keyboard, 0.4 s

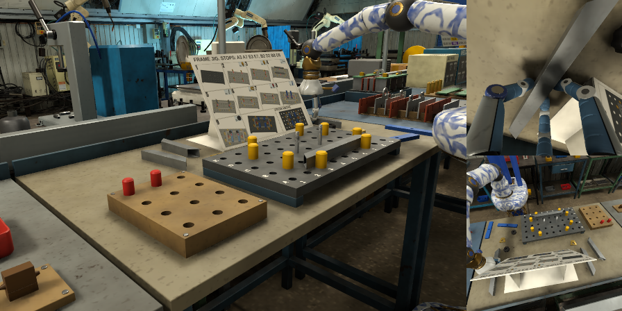R 282 281 1370, 0 100 0, -73 0 -68, 32, tips 0 -27 147, 19 12 147, -18 11 148. Base. Camera 298, -1 29 96, 100 2 0

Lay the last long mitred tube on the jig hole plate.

> x17 middle 6 -4 -1
